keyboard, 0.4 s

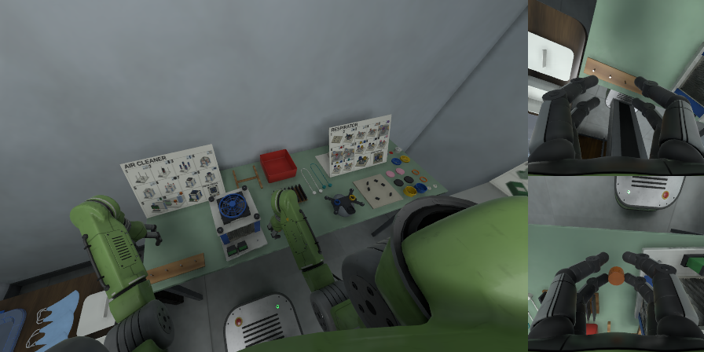R 74 784 311, 2 100 0, -92 2 -39, 18, tips 18 -17 147, 18 17 147, -18 19 147, -18 -19 147. L -428 678 215, 0 100 0, 77 0 63, 51, tips 18 33 147, 18 -33 147, -18 -33 147, -18 33 146. Base. Head -17 52. Camera 888, 0 78 62, 100 0 0

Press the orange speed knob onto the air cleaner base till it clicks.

R> a74 f17 s23 q21 ring 0 1 0 L> x1
